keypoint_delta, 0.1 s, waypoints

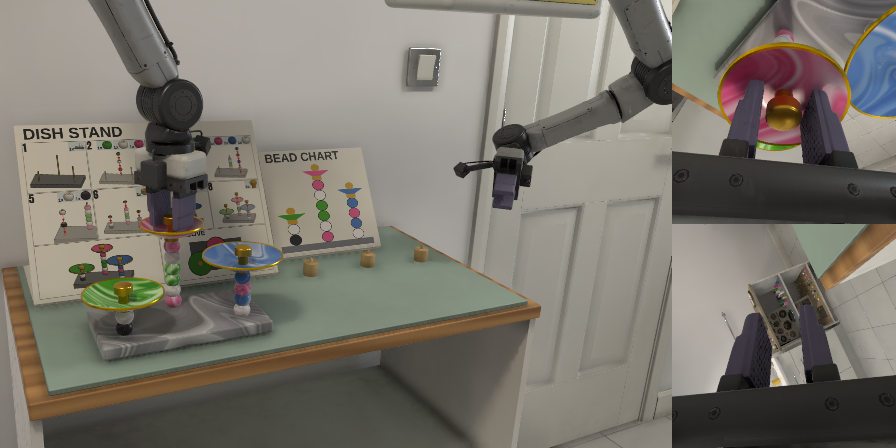R 352 334 1342, -26 44 -86, 13 90 42, 26. L -230 310 1005, 0 100 0, 89 0 -45, 33. Base. Camera 1304, 2 29 96, 100 -5 0

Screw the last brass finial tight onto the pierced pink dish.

R500500500501500499501500500 L500500500505501524493501477 B500500500
